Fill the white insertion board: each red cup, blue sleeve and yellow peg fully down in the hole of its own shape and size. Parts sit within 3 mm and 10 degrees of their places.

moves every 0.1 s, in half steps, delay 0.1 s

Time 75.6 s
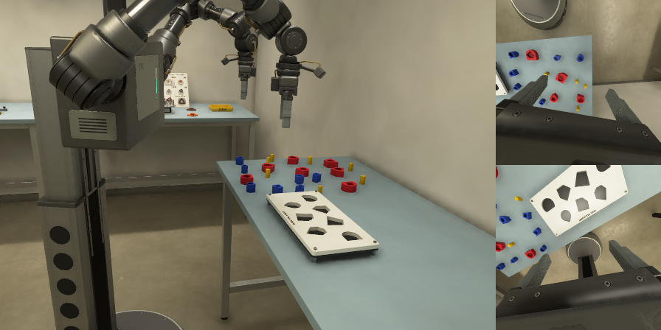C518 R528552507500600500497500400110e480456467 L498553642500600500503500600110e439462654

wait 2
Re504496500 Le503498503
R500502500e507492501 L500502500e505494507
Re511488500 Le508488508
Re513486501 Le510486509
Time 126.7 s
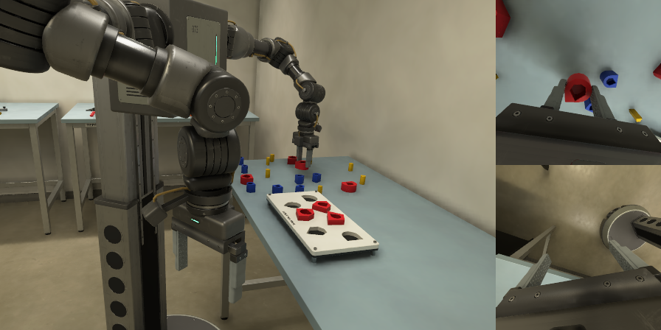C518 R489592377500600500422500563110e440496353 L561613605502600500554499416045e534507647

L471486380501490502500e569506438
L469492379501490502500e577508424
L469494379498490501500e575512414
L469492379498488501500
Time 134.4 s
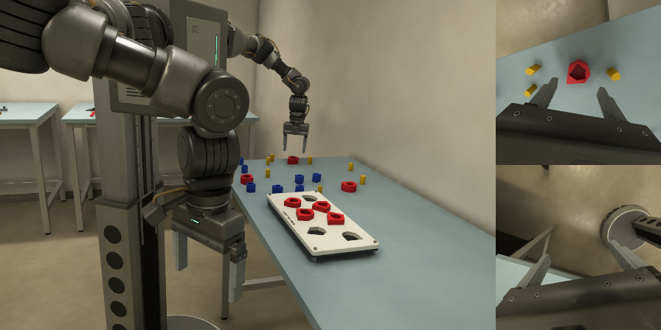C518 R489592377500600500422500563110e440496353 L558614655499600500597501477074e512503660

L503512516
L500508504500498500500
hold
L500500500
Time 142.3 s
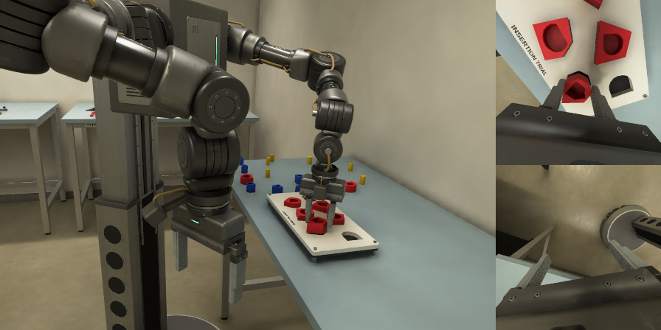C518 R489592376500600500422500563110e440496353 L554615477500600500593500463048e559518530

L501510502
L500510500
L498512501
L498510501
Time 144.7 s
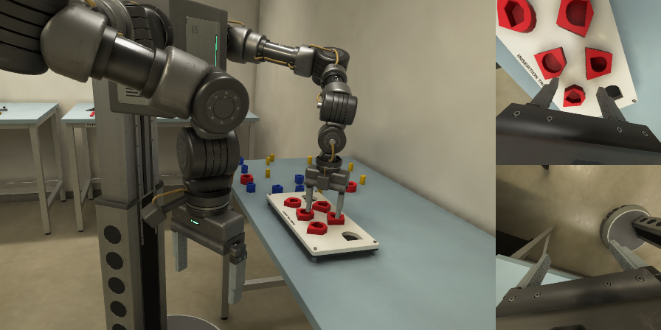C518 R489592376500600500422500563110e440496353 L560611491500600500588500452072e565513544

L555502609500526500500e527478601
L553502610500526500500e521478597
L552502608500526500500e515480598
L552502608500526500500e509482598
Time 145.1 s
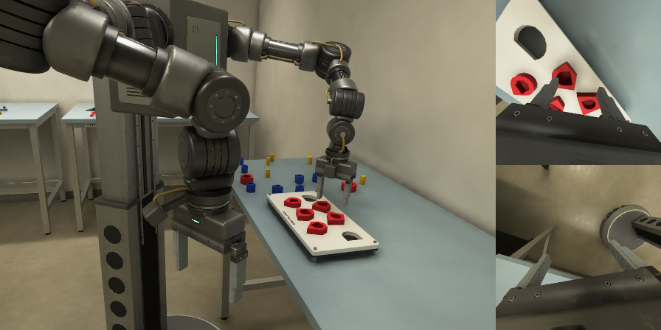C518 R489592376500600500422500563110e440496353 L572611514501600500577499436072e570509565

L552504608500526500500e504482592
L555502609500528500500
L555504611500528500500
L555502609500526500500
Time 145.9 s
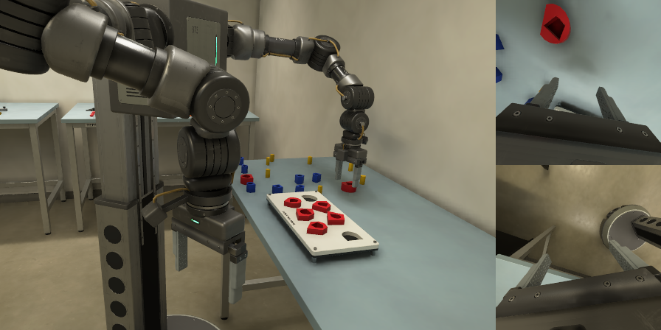C518 R489592376500600500422500563110e440496353 L593612557500600500549500413072e568505596

L544506588500522500500
L537510571502518499500
L526512552502514499500e491516519
L516516532500508500500e493524514
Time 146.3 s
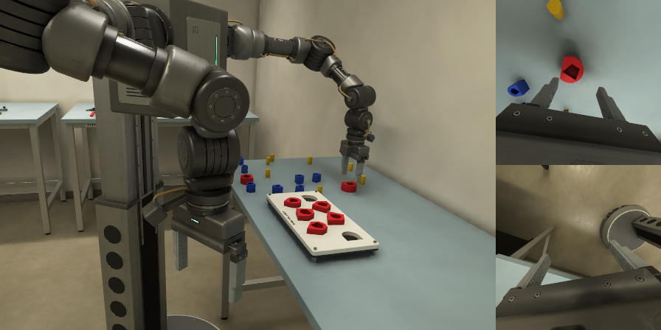C518 R489592377500600500422500563110e440496353 L601614573500600500535500406072e565505605

L508514518500504500500e496516506
L502508506
L503502501
hold
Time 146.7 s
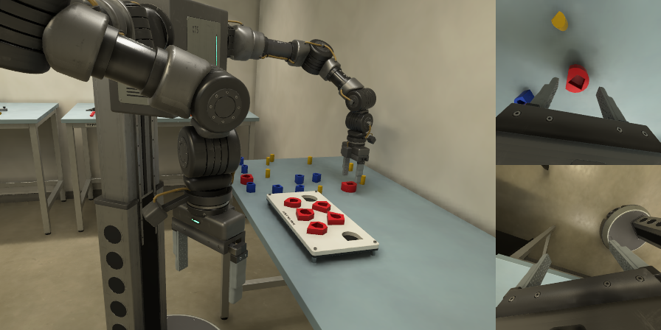C518 R489592376500600500422500563110e440496353 L603616577500600500532500405072e564508606

hold
hold
L498508501500498500488
L498518501
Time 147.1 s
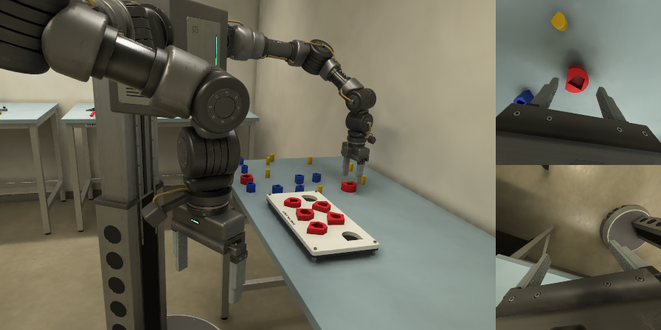C518 R489592376500600500422500563110e440496353 L603616577500600500533500405072e564508606

L498530501500496500500
L501536502
L501532502
L500522500
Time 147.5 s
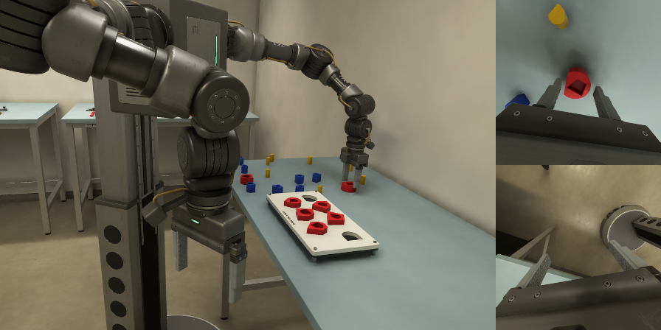C518 R489592376500600500422500563110e440496353 L603623577500600500535500406060e564513604

hold
hold
L500500500
L500500500499500498483
hold
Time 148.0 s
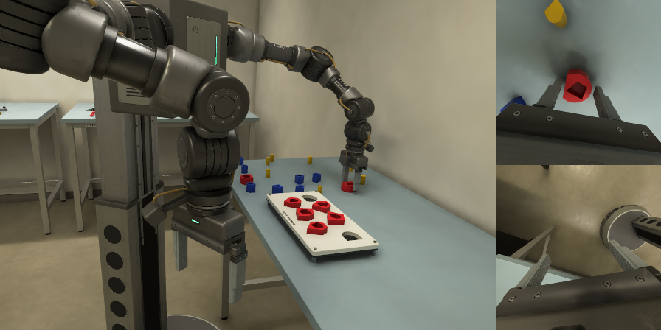C518 R489592376500600500422500563110e440496353 L603625577500600500535500406060e564514604

L501500502500500500500
L500500500
hold
L498500501500500500496
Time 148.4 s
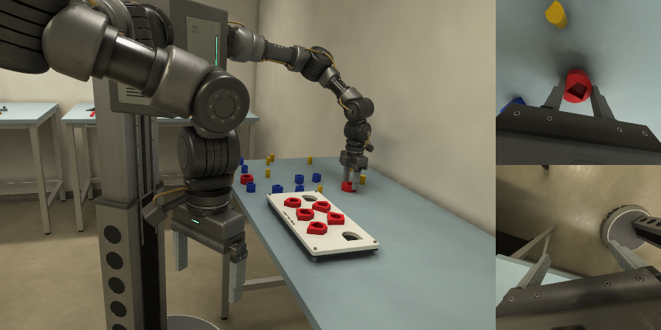C518 R489592376500600500422500563110e440496353 L603625577500600500534500406046e564514604

hold
L500500500
hold
L499492498
L497480499500498500500
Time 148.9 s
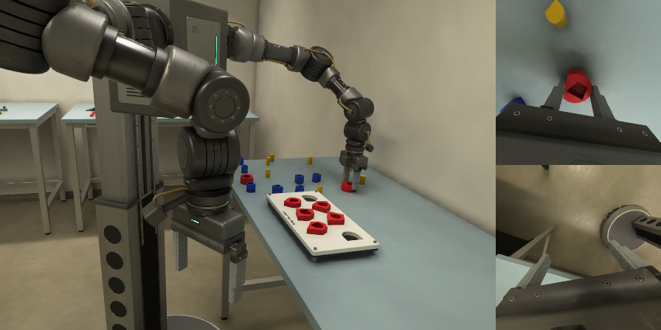C518 R489592376500600500422500563110e440496353 L603625577500600500534500406046e564514604

L491464489500490500500
L477454475500476500500
L459456454500460500500
L442466433500444500500e502488499
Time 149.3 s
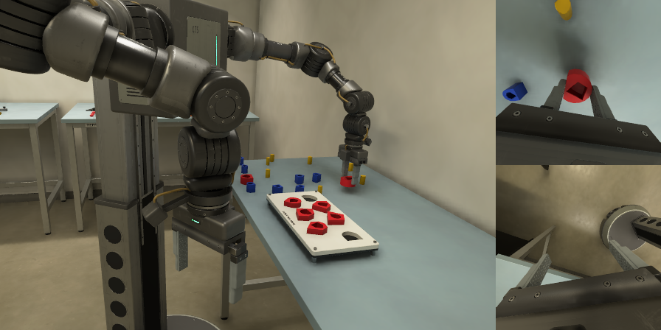C518 R489592376500600500422500563110e440496353 L599617574501600500545499411046e563510607

L432476420501434502500e506498484
L428482415499428503500e508506477
L423486415499426503500
L423484415500424500500
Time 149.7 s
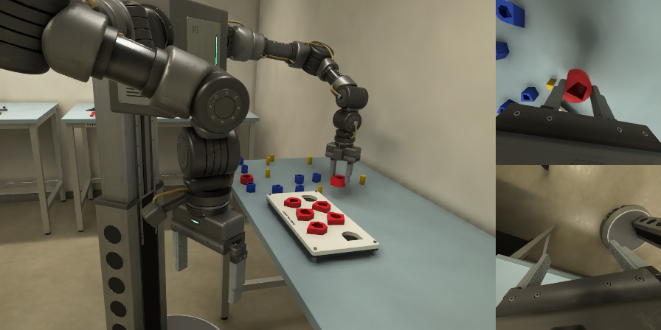C518 R489592376500600500422500563110e440496353 L583612555501600500585499448046e565510604

L425486419500426500500
L429486419500430500500
L437488427501436502500
L442490435499442503500e512504441
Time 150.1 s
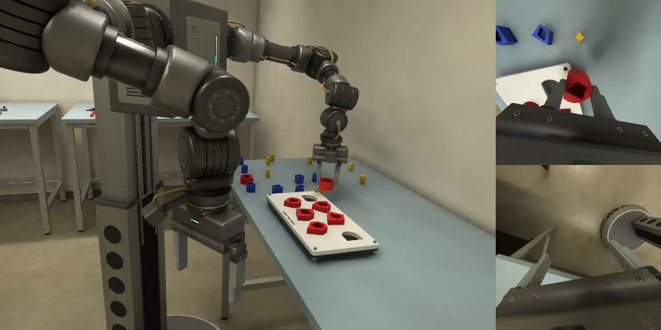C518 R489592376500600500422500563110e440496353 L569609538501600501600499495046e567514593

L453494446498452501500e512490445
L462500457500462500500e509492449
L472506470500472500500e504502464
L481512482500484500500
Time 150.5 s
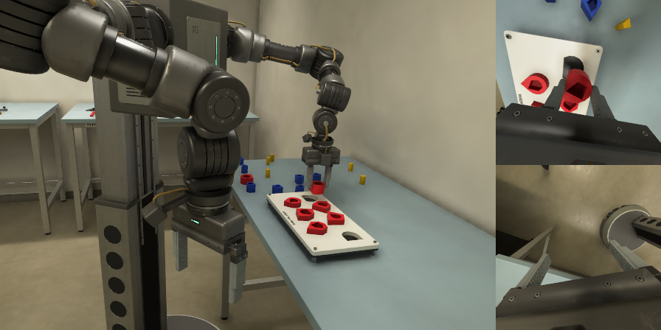C518 R489592376500600500422500563110e440496353 L560609529501600501597499524046e569514582

L491512493498492501500
L497506499
L500502500
hold
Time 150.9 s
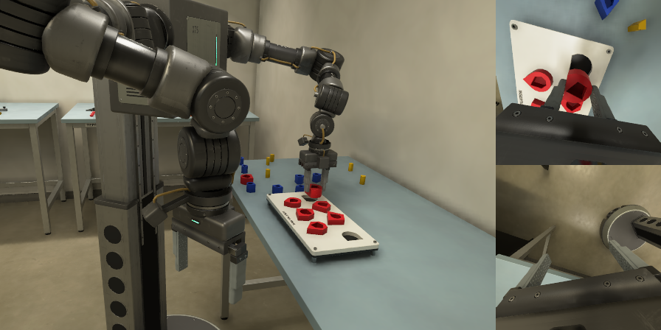C518 R489592376500600500422500563110e440496353 L559610528500600500596500527046e569515582

hold
hold
L501500502
L500502504
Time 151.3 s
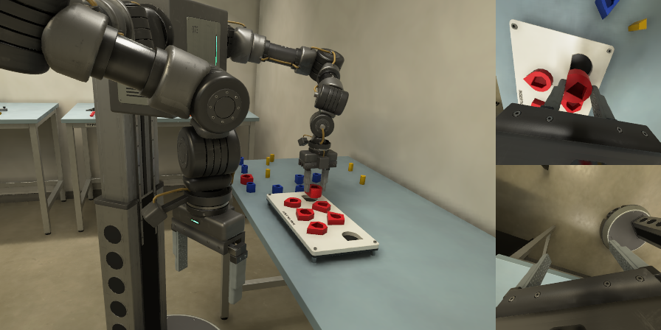C518 R489592376500600500422500563110e440496353 L559610528500600500596500527046e569515582

L499504507
L498506510
L498506510
L496506510
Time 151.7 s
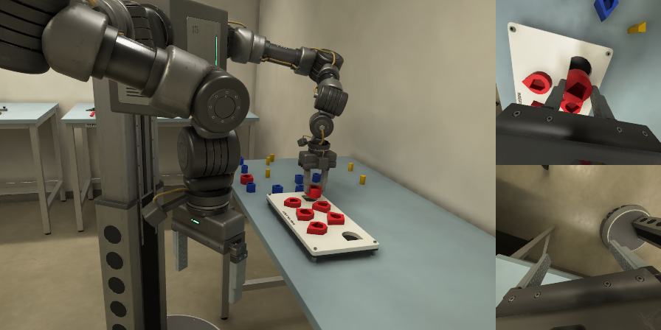C518 R489592376500600500422500563110e440496353 L559612529500600500596500527046e568516583

L496506510
L498508510
L497508508
L497506508
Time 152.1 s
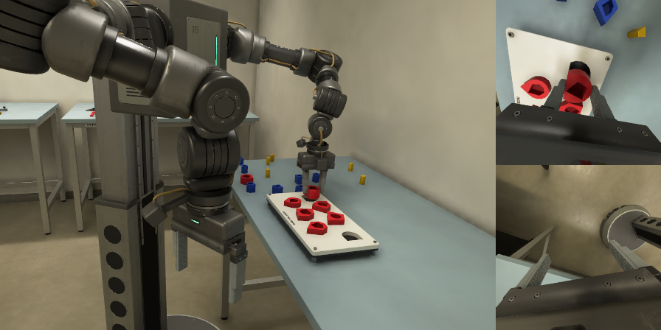C518 R489592376500600500422500563110e440496353 L558613531500600500596500527046e568517585

L498506510
L498506510
L497506508
L498508505
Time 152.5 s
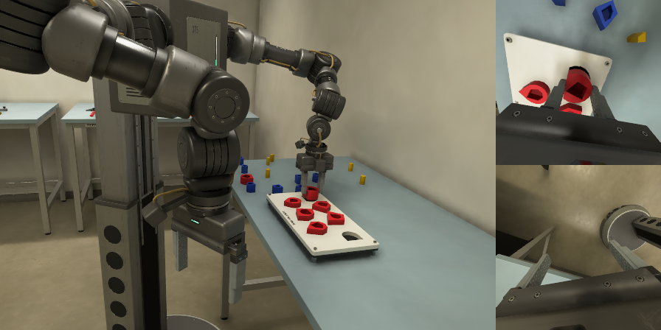C518 R489592376500600500422500563110e440496353 L558614533500600500596500527046e568518586

L499510503
L500512500
L500510500
L500512500
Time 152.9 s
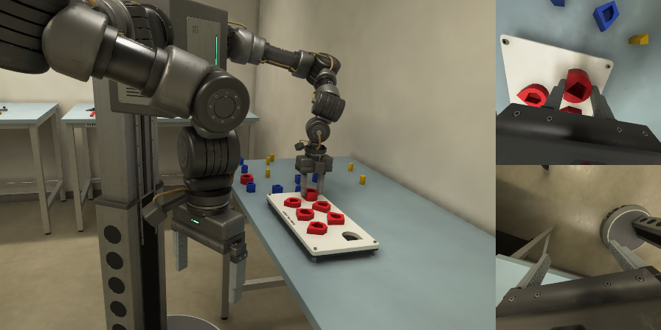C518 R489592376500600500422500563110e440496353 L558616534500600500596500527046e567519587

L500512500
L500508500
L500506500
hold
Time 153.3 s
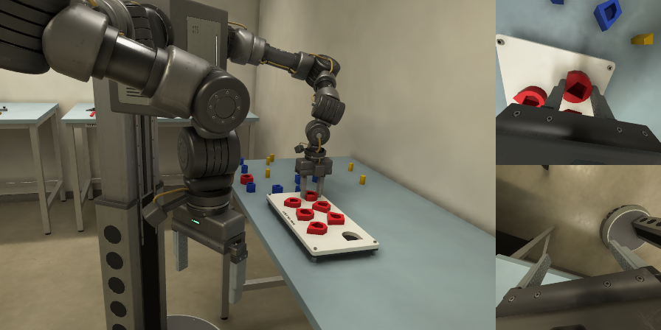C518 R489592376500600500422500563110e440496353 L558619533500600500596500527046e567521586

L500502500
hold
hold
L500502500500500500510
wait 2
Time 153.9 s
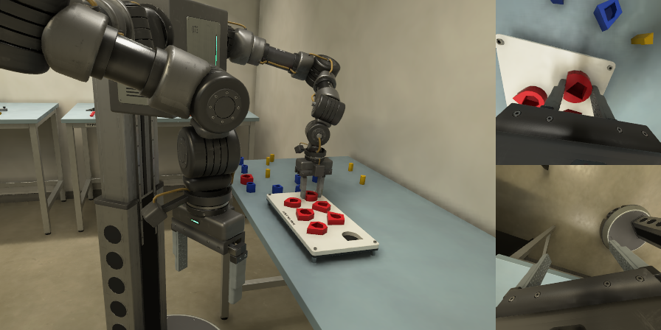C518 R489592376500600500422500563110e440496353 L558619533500600500596500527046e567521586

hold
R504500505500502500500 L500492500
R511500515500506500500 L500476500
R523502534500512500500 L499458509
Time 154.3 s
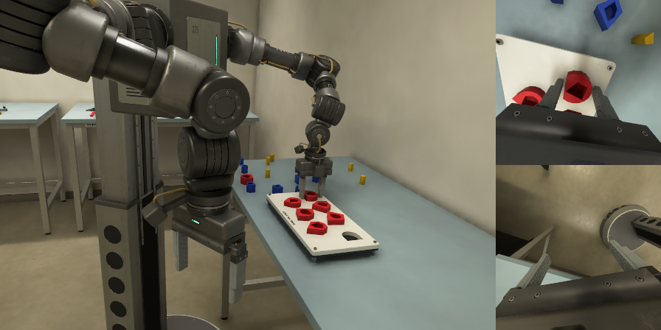C518 R489592377500600500423500564110e441496353 L558618533500600500596500527056e567520586

R538506555500520500500 L500444526
R554508573500528500500 L501442554e498450553
R562508587500532500500 L502446586501500502500
R566506594500534500500 L499458607
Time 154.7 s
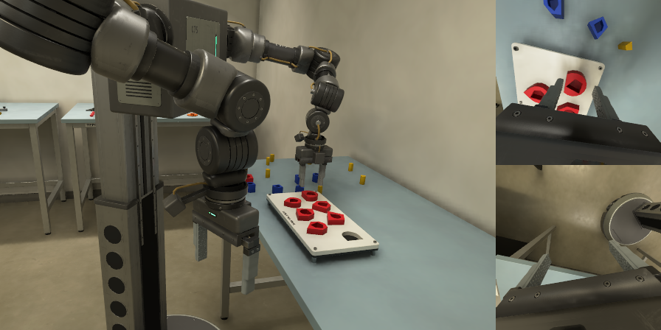C518 R498593389500600500434500575110e460495356 L558606541501600500596499527056e567511598

R566506596500536500500 L499466616
R563508588500534500500e618500548 L499470617
R557510580499532498500e606502551 L499470617
R548512569499526498500 L500470613
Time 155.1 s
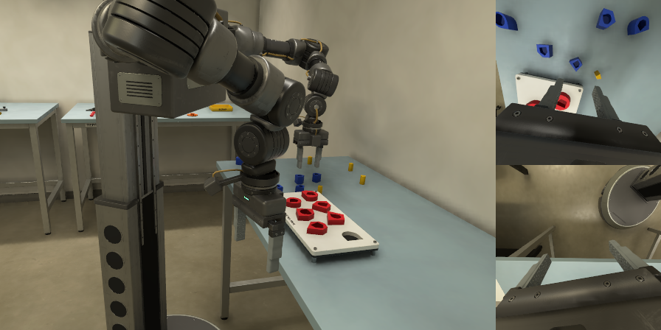C518 R511595408500600500455500589110e485496365 L558599565500600500596500527056e556505623

R539514557502522499500 L500470613
R530516540502516499500 L497472612
R519514525500510500500 L498474605
R509514511 L498480594
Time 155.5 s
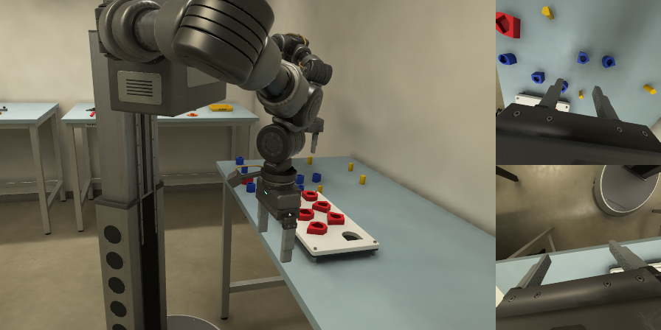C518 R519598419500600500468500595110e496499372 L557593588500600500596500527056e539500643

R502508504 L500488578
L501496558
L500506537
L500508520
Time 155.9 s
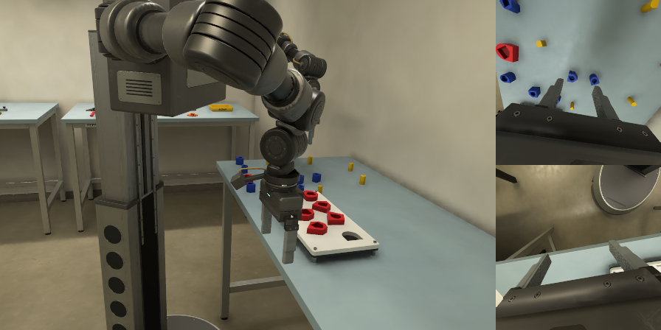C518 R520599420500600500469500595110e496500373 L557591603500600500596500527056e529500651

L501506508
hold
hold
L499500498
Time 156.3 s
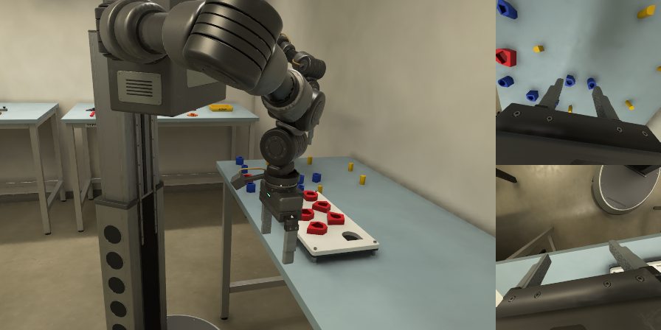C518 R520599420500600500469500595110e496500373 L557592605500600500596500527056e528500652

R500500500
hold
B499500503
B494500511
B488500524
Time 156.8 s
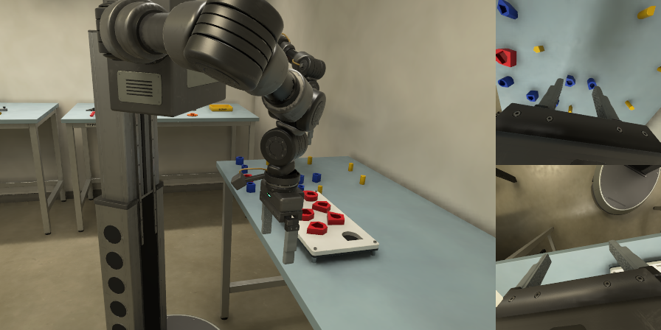C518 R520600421500600500468500595110e497500374 L556592606500600501596500528056e525500653

R497498503 L495500504 B481499537
B475499549
B469498558
R497498503 L494498502 B465498566
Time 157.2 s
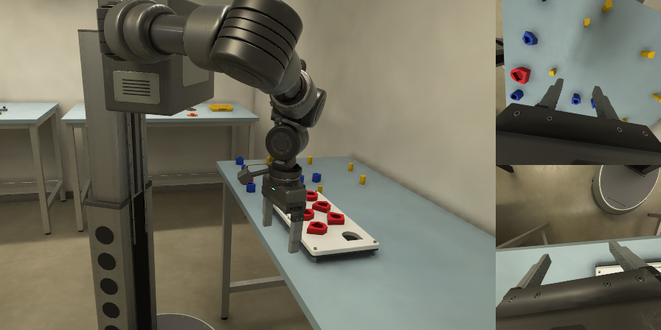C518 R522600435500600500456500590110e506500385 L533593624499600500591500541056e496500665

B463498572
L497498499 B460497576
B459497580
R498498501 B459497578
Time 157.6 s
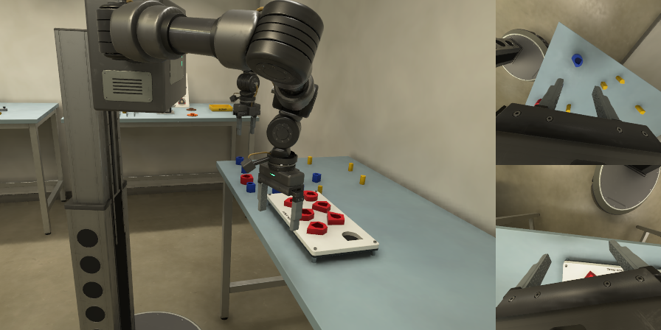C518 R522600455500600500439500579110e514500400 L495593642499600500582500558056e459500675

B460497575
B461497572
L501498497 B465498566
B470498556
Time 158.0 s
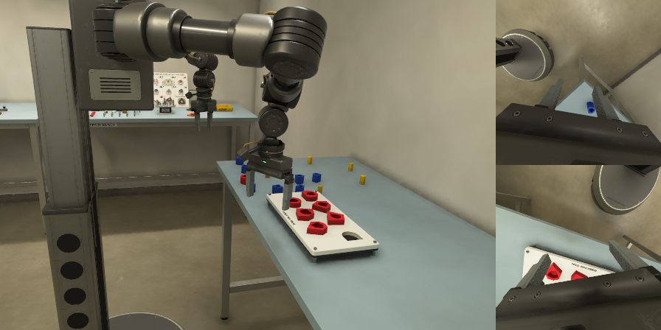C518 R516599480500600500422500562110e523500428 L444592655500600500565500576056e394500678

R503502497 B475498547
L506500500 B480499537
R503502497 B487499523
B494499512
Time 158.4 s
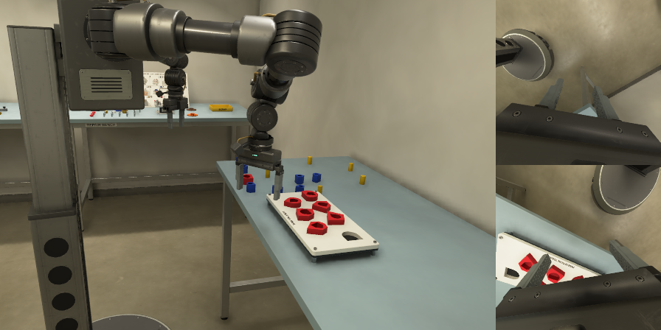C518 R511599490500600500416500554110e524500438 L421592657500600500557500582056e371500674

R503502497 L507500497 B499499508
B502499514
B503500527
R500498504 L495500504 B504500540
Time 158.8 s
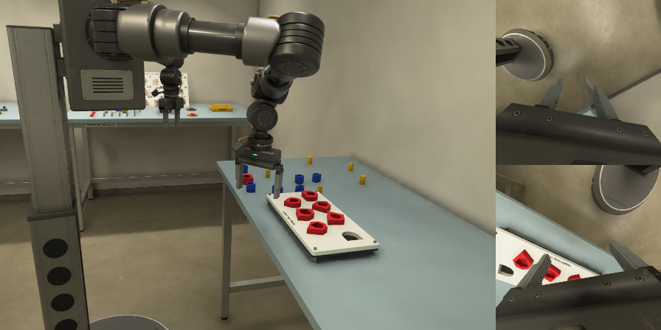C518 R513600495500600500413500549110e526500445 L415592657499600500553500585056e362500672

B505500551
B507500559
B508500567
R503502501 L502500499 B508500573
